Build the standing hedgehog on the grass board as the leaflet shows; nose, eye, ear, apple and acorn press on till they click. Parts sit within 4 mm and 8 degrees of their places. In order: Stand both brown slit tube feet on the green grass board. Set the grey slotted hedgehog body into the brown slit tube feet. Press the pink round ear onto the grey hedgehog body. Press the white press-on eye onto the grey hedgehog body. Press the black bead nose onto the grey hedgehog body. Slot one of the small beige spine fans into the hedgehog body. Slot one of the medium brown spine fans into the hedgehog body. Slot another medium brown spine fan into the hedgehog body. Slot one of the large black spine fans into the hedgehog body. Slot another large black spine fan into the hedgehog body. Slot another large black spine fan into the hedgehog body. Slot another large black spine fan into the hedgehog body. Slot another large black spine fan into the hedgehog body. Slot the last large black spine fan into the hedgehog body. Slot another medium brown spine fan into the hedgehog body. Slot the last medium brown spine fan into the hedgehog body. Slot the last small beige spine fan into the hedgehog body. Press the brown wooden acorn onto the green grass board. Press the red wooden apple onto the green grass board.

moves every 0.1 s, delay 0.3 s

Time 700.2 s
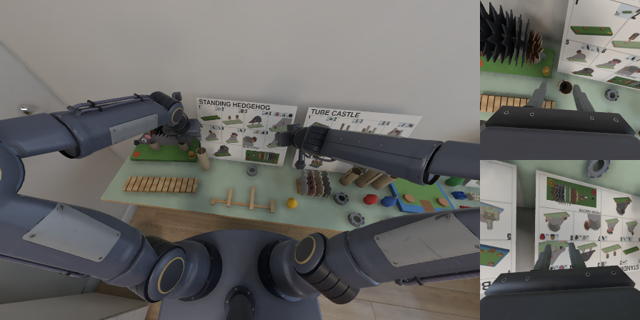C555 R541617366483566573402498480034e581536267 L451617361500591542600500500052e421533269 E500554

B493428493
B493428493
B493426492
B493427492
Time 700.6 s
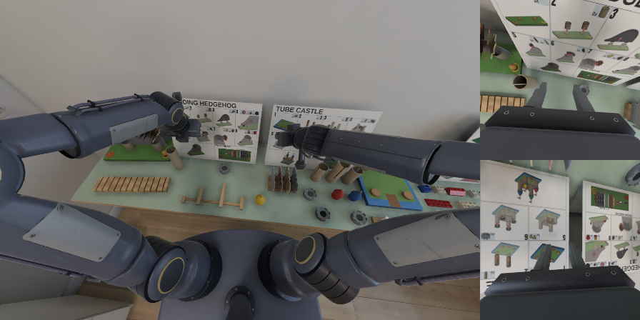C555 R541617366483566573402498480034e580536267 L451617361500591542600500500052e421533269 E500554

B493426493
B492426493
B492427492
B493429492
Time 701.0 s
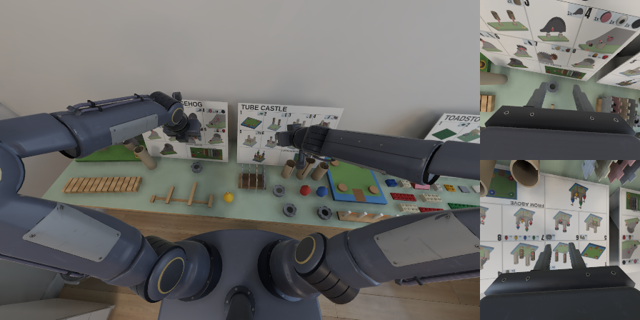C555 R541617366484566573402498480034e581536267 L452617361500591542600500500052e421533269 E500554

B493428493
B493430493
B494434493
B494435493
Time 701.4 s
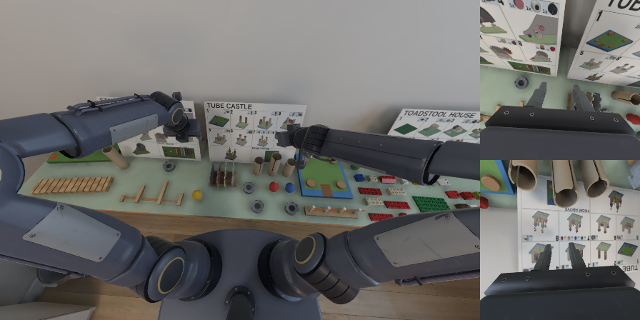C555 R541617366484566573402498480034e581536267 L452617361500591542600500500052e421533269 E500554

B494438494
B494440494
B494443494
B495446494
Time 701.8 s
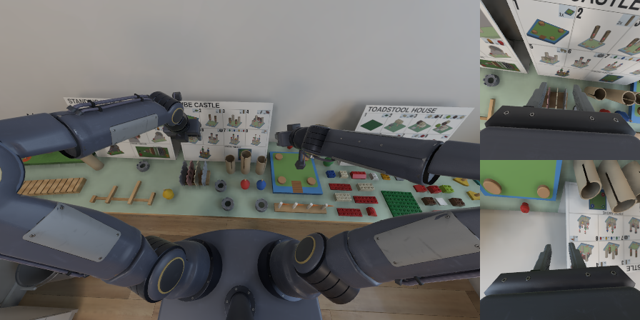C555 R541617366483566573402498480034e581536267 L451617361500591542600500500052e421533269 E500554

B495449495
B495453495
B496457495
B496461496
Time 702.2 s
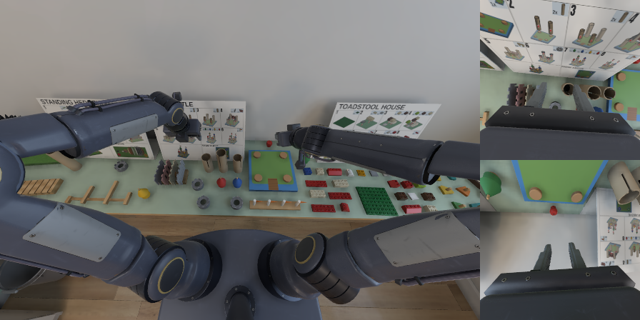C555 R541617366483566573402498480034e582536267 L451617361500591542600500500052e422533270 E500554

B496464497
B497468497
B498473497
B498478498
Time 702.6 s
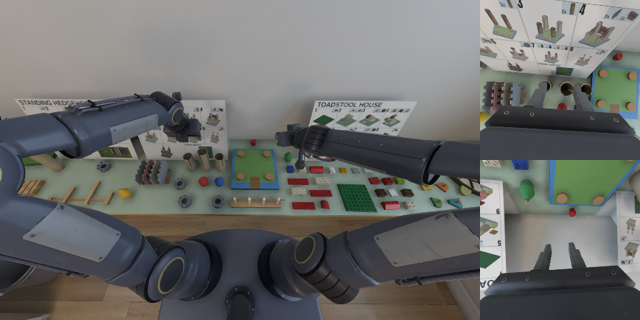C555 R541618366483566573402498480034e583536266 L451617361500591542600500500052e423533269 E500554

B498483498
B499487498
B499491499
hold
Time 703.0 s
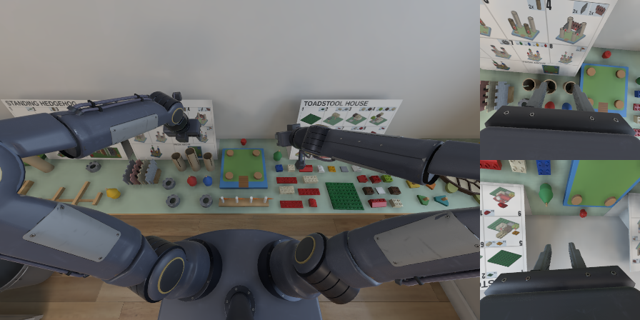C555 R541618366483566573402498480034e583536266 L451617361500591542600500500052e424533269 E500554

hold
hold
hold
hold
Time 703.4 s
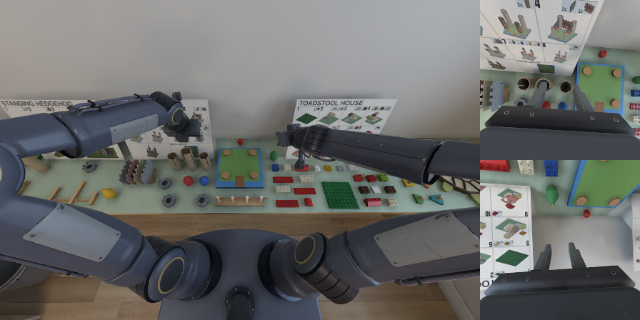C555 R541617366483566573402498480034e584536266 L451617361500591542600500500052e424533269 E500554

L509505507
L519512516
L530519525
L537524530
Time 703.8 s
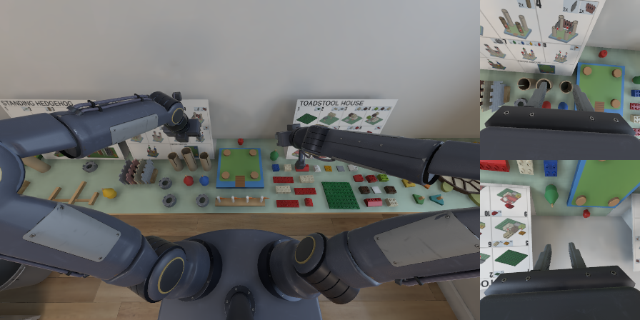C555 R541617366484566573402498480034e585536266 L452617361500591542600500500052e425533269 E500554

L541525533
L540524532
L541525531
L541526530
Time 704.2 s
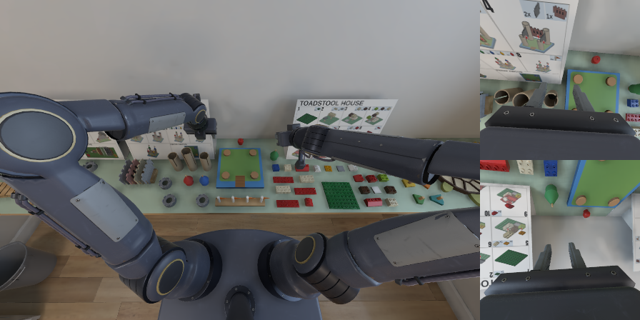C555 R541617366484566573402498480034e585536266 L466627373500591541600500500052e433535285 E500554

L542525531
L541523531
L538525531
L533526528
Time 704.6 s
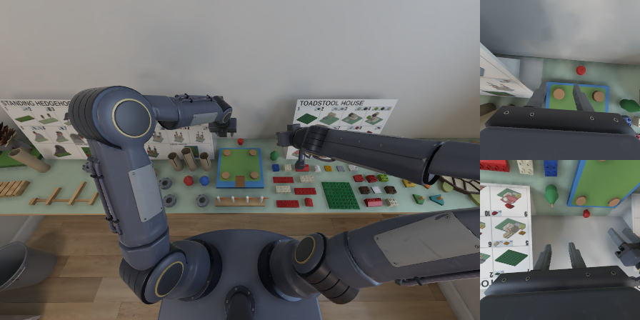C555 R541617365484566573402498480034e584536266 L484638387500591541600500500052e447543303 E500554

L521523518
L509518508
L501509502
L499503500
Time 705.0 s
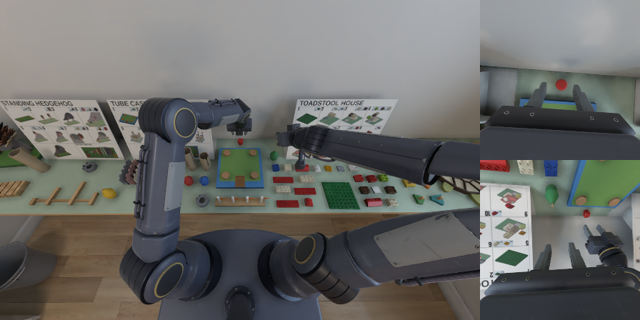C555 R541617365484566573402498480034e584536266 L499650400499591541600501500052e461557316 E500554

L499499500501500500500
hold
L499499499
L498500499
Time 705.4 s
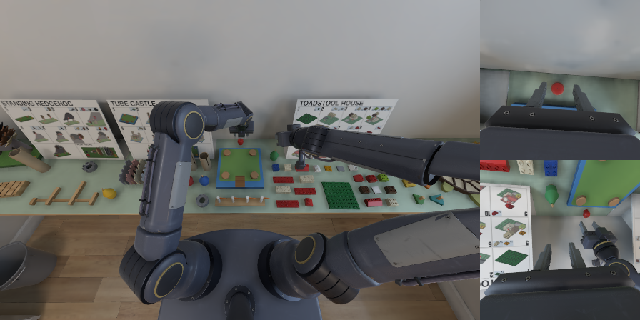C555 R541617365484566573402498480034e584536266 L501654401500591542600500500052e464561319 E500554

L497508500
L496517500
L496524499
L498525499
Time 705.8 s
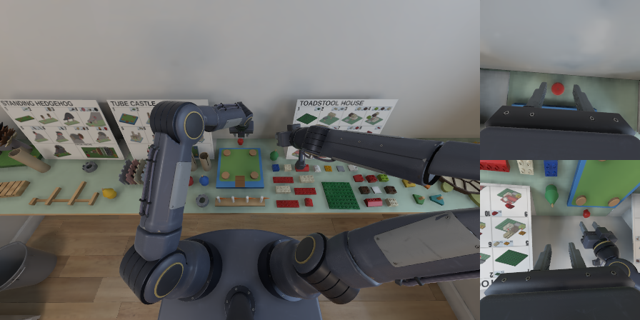C555 R541617365483566573402498480034e584536266 L500654402500591542600500500052e464561319 E500554

L499520499
L499516499
L499508499
L500502499
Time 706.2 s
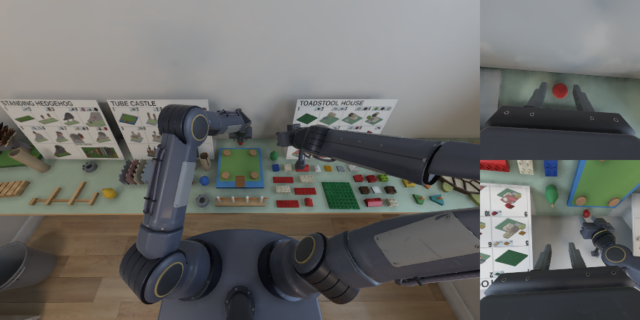C555 R541617365483566573402498480034e584536266 L499664402500591542600500500052e466565322 E500554

L500499499
L500499499500500500460
L499499499500500500460
L499499499500500499460
hold
L500499499500500500462
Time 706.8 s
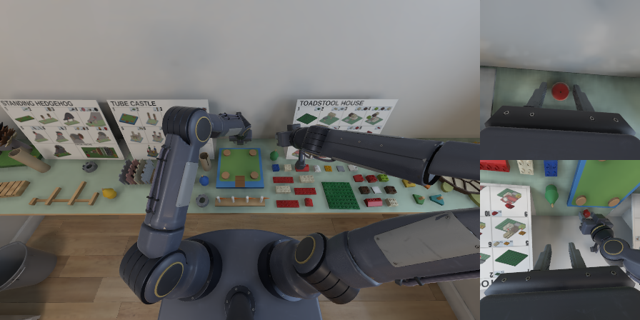C555 R541617365483566573402498480034e584536266 L499668402499591542600501500052e467567323 E500554

hold
hold
hold
hold
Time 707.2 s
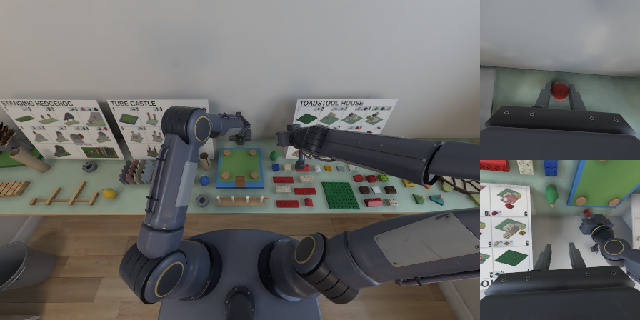C555 R541617365483566573402498480034e584536266 L499668402500591542600500500033e467567323 E500554

hold
L499486499
L497472497
L487465489
L476464479500501500500
L466467470500502500500
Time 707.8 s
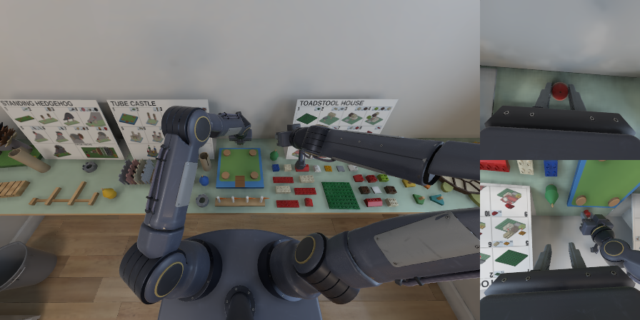C555 R541617365483566573402498480034e584536266 L499666402500591542600500500032e466566322 E500554

L460472466500502500500
L457473464500502500500e461470468
L457473461500502500500
L457473460499502500500
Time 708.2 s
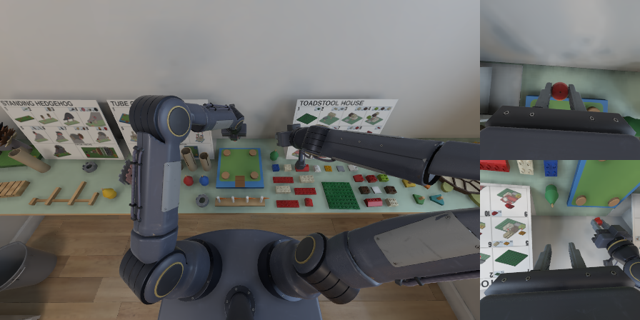C555 R541617365483566573402498480034e584536266 L490651394501590543600500499032e457552313 E500554

L458473461499502501500
L458472461499503501500
L459472459
L461474462500502500500
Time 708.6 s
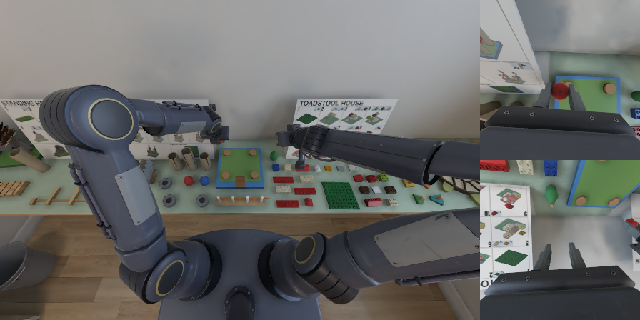C555 R541617365483566573402498480034e585536266 L472639377502590543600500495032e440540297 E500554

L463475465500502500500
L471480473
L481487483499501500500
L491494492
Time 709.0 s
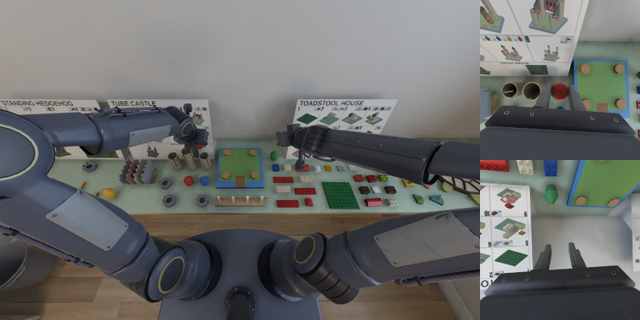C555 R541617366483566573402498480034e585536266 L454627361503590543600500492032e426533274 E500554

L497497497
hold
hold
B500501500
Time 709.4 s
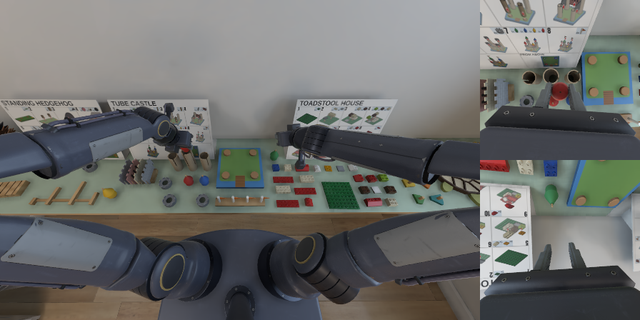C555 R541617366483566573402498480034e585536266 L445621353504591542600500490032e421533261 E500554

B500504500
B501509501
B502514502
B502518502
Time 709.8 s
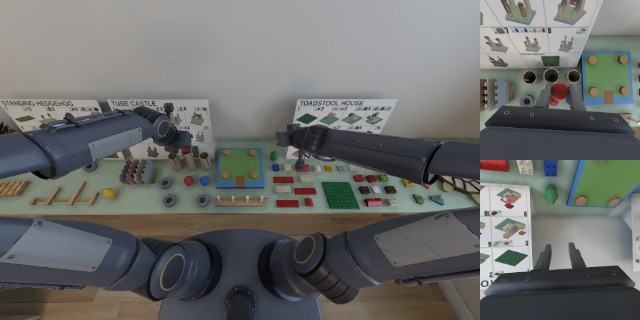C555 R541617366483566573402498480034e585536266 L445621353504591542600500490032e421533261 E500554

B502522502
B502527502
B503532503
B503535504
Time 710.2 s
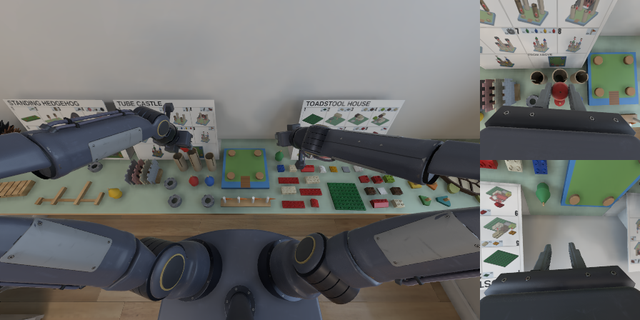C555 R541618366483566573402498480034e586536266 L445621353504591542600500490032e422533261 E500554

B503540504
B504544504
B504547505
B504550506
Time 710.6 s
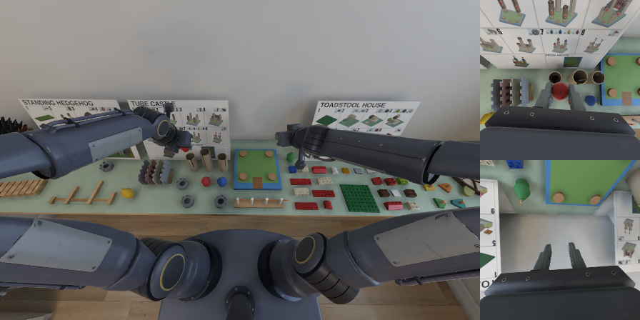C555 R541618366483566573402498480034e587536266 L445621353504591542600500490032e423533261 E500554

B505555506
B505557505
B505561506
B506563507
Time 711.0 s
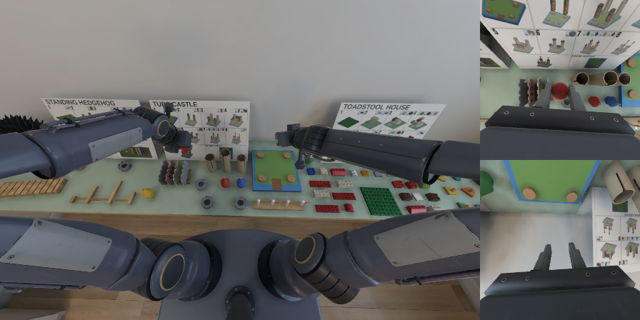C555 R541617366483566573402498480034e587536266 L445621353504591542600500490032e424533261 E500554

B506566507
B506566506
B506569507
B506571507
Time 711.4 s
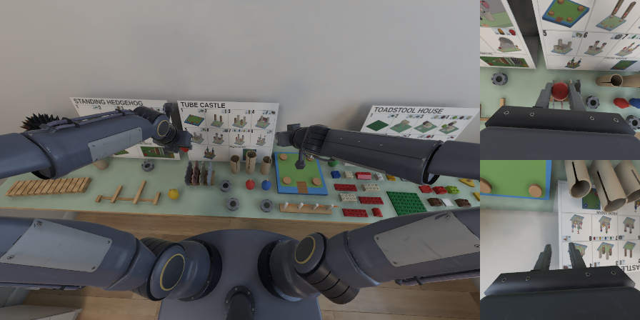C555 R541617366483566573402498480034e588536266 L445621353504591542600500490032e425533261 E500554

B506572507
B506572507
L501499499 B506575508
B506573508
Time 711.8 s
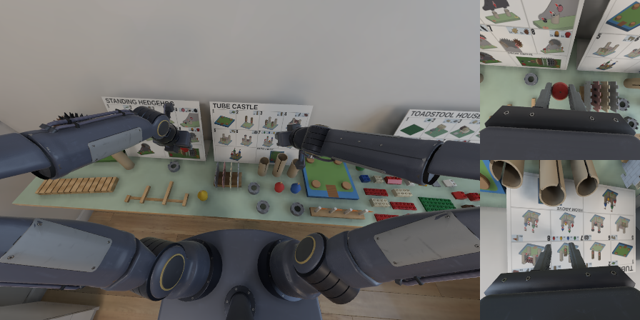C555 R541617366484566573402498480034e589536266 L446621353504591542600500490032e425533261 E500554

B506575508
B506574507
B507575507
B507573507
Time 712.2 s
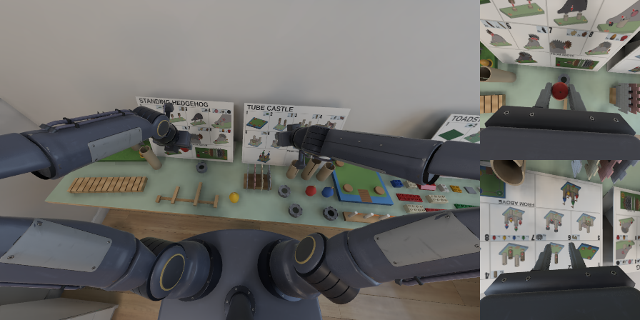C555 R541617366484566573402498480034e589536266 L445621353504591542600500490032e425533261 E500554

B506573508
B505569507
B506569507
B506568507
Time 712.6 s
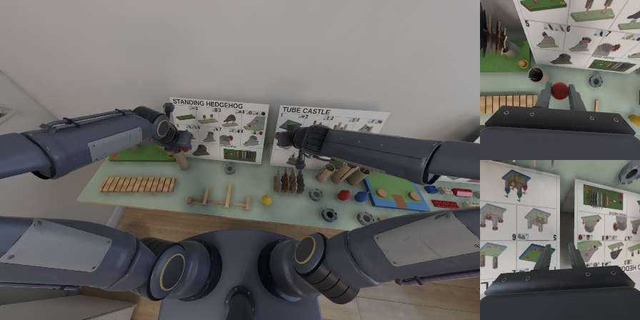C555 R541617366484566573402498480034e589536266 L445621353504591542600500490032e426533261 E500554

B506566507
B505562506
B505560506
B505557506
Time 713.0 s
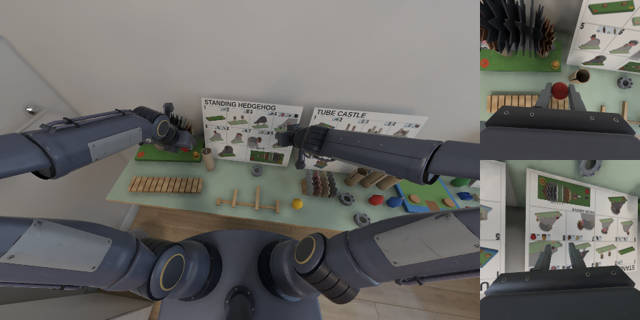C555 R541617366484566573402498480034e589536266 L445621353504591542600500490032e425533261 E500554

B505553505
B504550505
B504546505
B504543504
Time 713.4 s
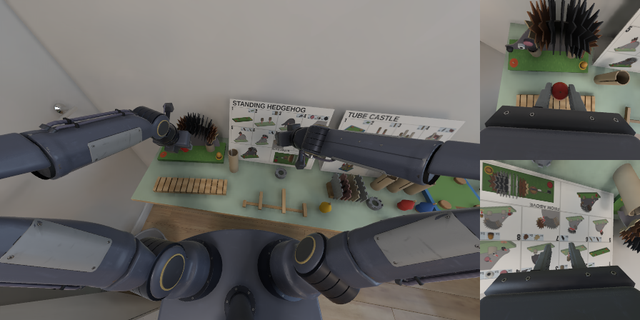C555 R541617366484566573402498480034e588536266 L445621353504591542600500490032e425533261 E500554

B504540504
B503536504
B503531503
B502526503
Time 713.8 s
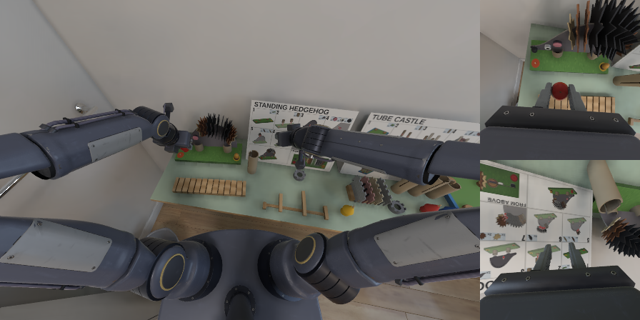C555 R541617366484566573402498480034e587536266 L445621353504591542600500490032e424533261 E500554

B502522502
B502518502
B501513501
B500508501
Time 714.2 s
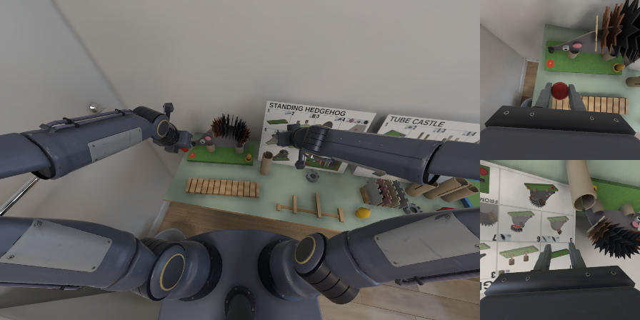C555 R541617366484566573402498480034e586536266 L445621353504591542600500490032e423533261 E500554

B500504501
hold
hold
hold
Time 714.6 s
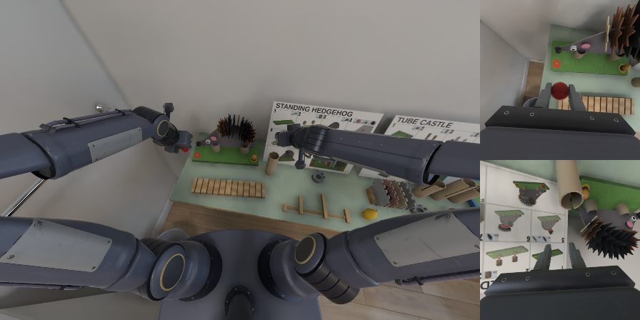C555 R541617366484566573402498480034e585536266 L445621353504591542600500490032e422533261 E500554

hold
L499509507500499500500
L499519515500498500500
L498530524500497500500
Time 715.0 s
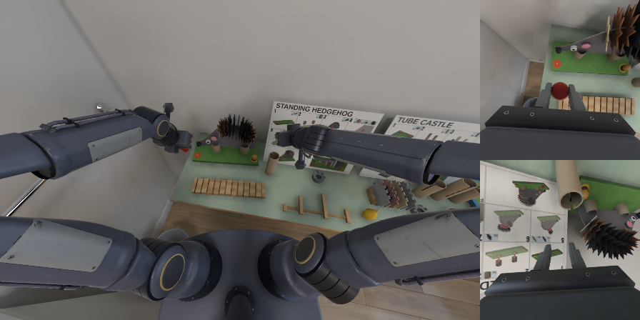C555 R541617366484566573402498480034e585536266 L445621353504591542600500490032e421533261 E500554

L498537531501497500500
L499542534501497500500
L499543534500496500500
L498541530
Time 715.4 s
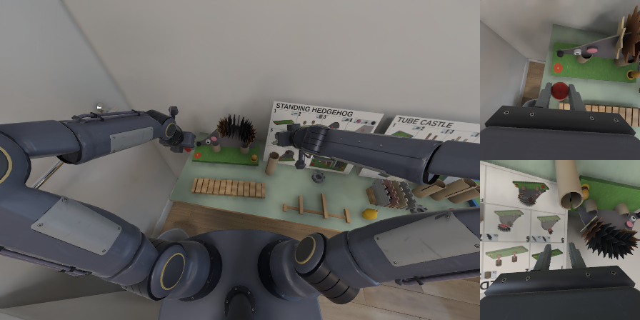C555 R541617366484566573402498480034e585536266 L445631361503591542600500493032e423534272 E500554

L498537523501498499500
L499530513
L500521504501499500500
L500510499
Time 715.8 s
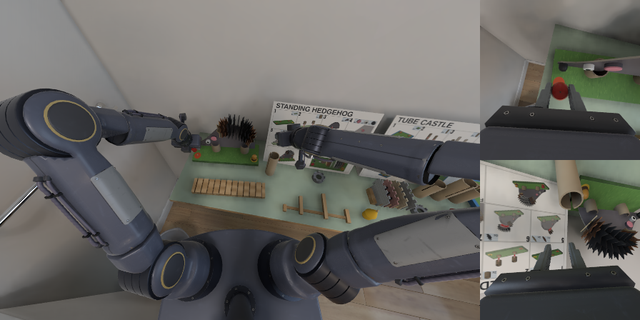C555 R541617365484566573402498480034e585536266 L444650375501591541600500498032e429541294 E500554

hold
L500499499
hold
hold
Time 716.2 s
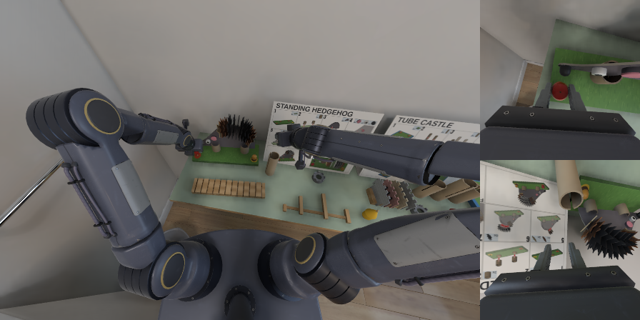C555 R541617365484566573402498480034e585536266 L444658377501591542600499499032e432545303 E500554

hold
L500503499
L500507499
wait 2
L500499499
hold
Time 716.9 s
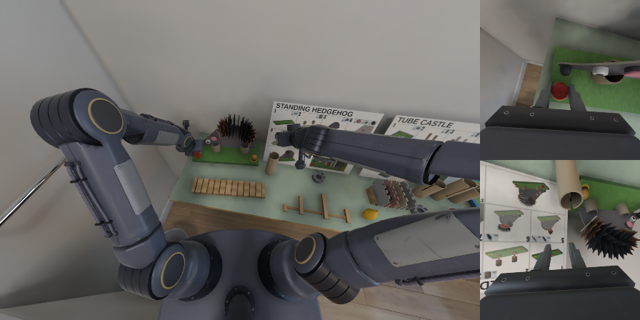C555 R541617365484566573402498480034e585536266 L444660377501591542600499499032e433546304 E500554

hold
L500500498
L500501497
L500502497
L499502498
L499503498
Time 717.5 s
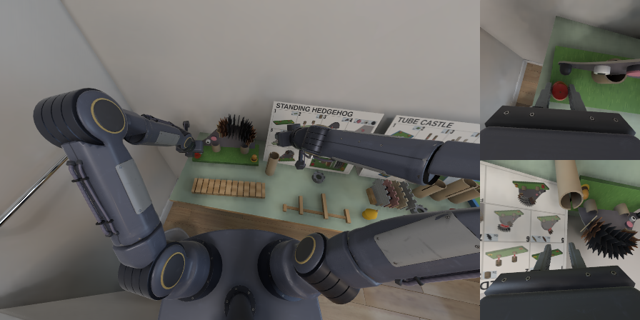C555 R541617365484566573402498480034e585536266 L444660377501591542600499499032e433546304 E500554

L499503498
L499505498
L499506498
L499507498
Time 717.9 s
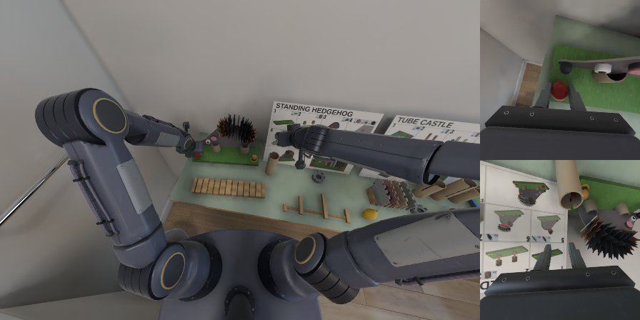C555 R541617366484566573402498480034e585536266 L444661377501590543600499499032e433546304 E500554

L500506498
L500502498
hold
hold
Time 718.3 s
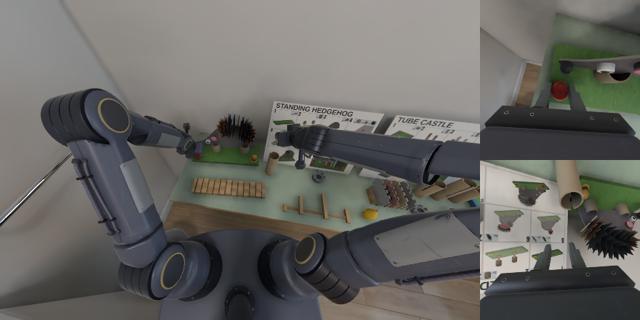C555 R541618365484566573402498480034e585536266 L444663377501590543600499499032e434547305 E500554

L500499499500500500500
hold
hold
hold
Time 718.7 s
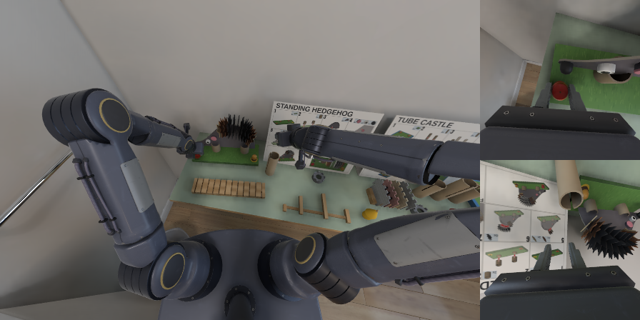C555 R541617365484566573402498480034e585536266 L444663377501590543600499499032e434547305 E500554

L500499499500500500514
L500499499500500500510
hold
hold
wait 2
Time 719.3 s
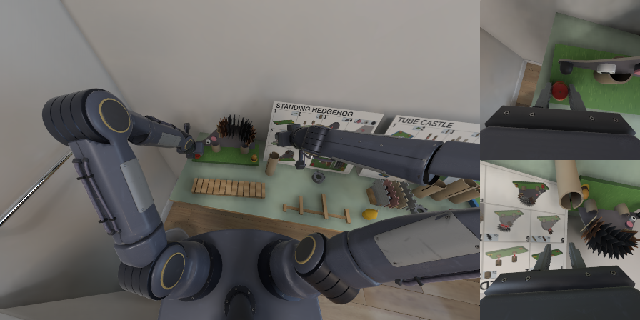C555 R541617365484566573402498480034e585536266 L444663377501591542600499499032e434547305 E500554

L500496497
L499487492
L498477487
L499469483
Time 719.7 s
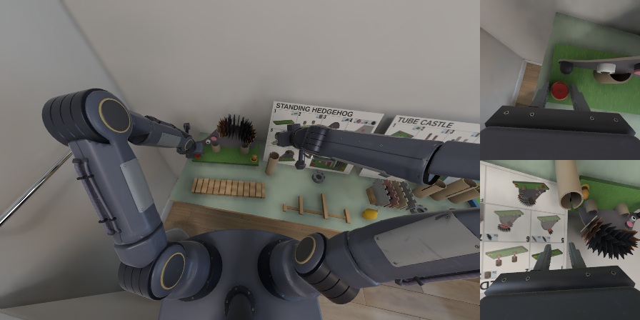C555 R541617365484566573402498480034e585536266 L444663377501591542600499499042e434547305 E500554

L498463479
L497457473
L497453469
L496455469
